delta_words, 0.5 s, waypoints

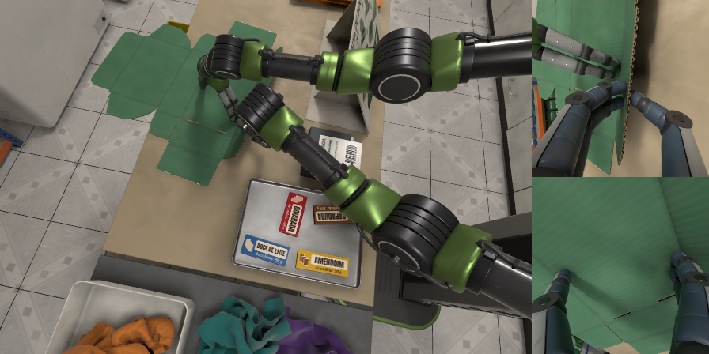R -101 709 495, 1 100 -1, 71 -1 -70, 126, tips 0 -74 146, 12 71 148, -12 71 148. L -16 670 392, -38 78 50, 78 56 -28, 0, tips 0 15 144, 12 0 144, -12 0 145. Base. Camera 727, 5 94 34, 100 -5 0

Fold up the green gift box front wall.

R right 4 up 18 tipaway 0t500499500i500503499m500502499 L down 1 tipaway 0t500488495i500507496m500511494 B500500500
